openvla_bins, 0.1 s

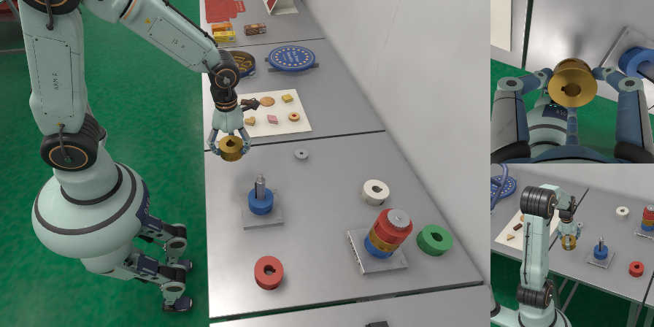R -43 -55 858, 4 66 75, 0 76 -66, 67, tips 0 -41 146, 36 21 147, -36 21 147. Base. Camera 760, -4 -65 -76

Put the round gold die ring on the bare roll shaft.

136 129 108 127 101 97 93 128 127 128 128 128 128 128 128 128 128 128 128
